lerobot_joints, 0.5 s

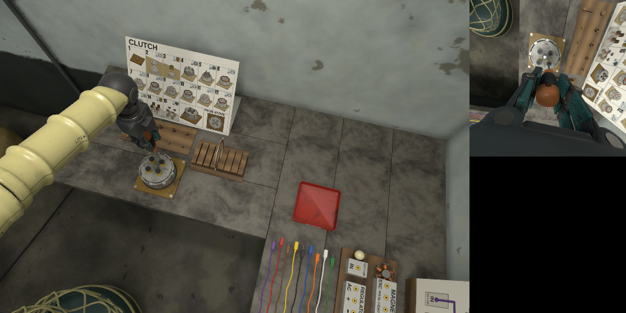R joints 150 0 6 84 -5 -67 96, 809 -174 270, -1 -4 -100, 100 3 -1, 31. Torso joints 479. Base. Camera 543 -581 1071, 37 17 -91, 41 -91 0
{"j1.pos": 150.3, "j2.pos": -0.5, "j3.pos": 5.7, "j4.pos": 84.1, "j5.pos": -4.9, "j6.pos": -67.0, "j7.pos": 95.5, "grip.pos": 27, "t1.pos": 479.4, "forward.pos": 0.0, "left.pos": 0.0, "turn_left.pos": 0.0}

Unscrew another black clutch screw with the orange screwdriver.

{"j1.pos": 148.0, "j2.pos": 11.4, "j3.pos": 19.9, "j4.pos": 85.1, "j5.pos": -23.5, "j6.pos": -67.9, "j7.pos": 43.5, "grip.pos": 0, "t1.pos": 479.8, "forward.pos": 0.0, "left.pos": 0.1, "turn_left.pos": 0.0}
